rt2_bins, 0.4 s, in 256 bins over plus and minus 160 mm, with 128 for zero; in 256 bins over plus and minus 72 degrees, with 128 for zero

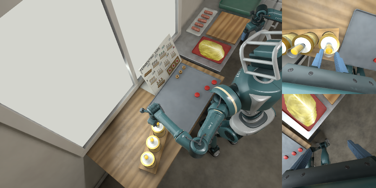R 379 -335 285, 0 0 -100, -17 -99 0, 110. L 204 574 231, 0 0 -100, 43 -90 0, 33. Base. Camera -214 710 1400, 49 -11 -87, -49 -86 -16

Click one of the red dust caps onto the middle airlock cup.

0 128 128 128 128 128 128 0 144 101 138 128 128 128 170 128 128 128
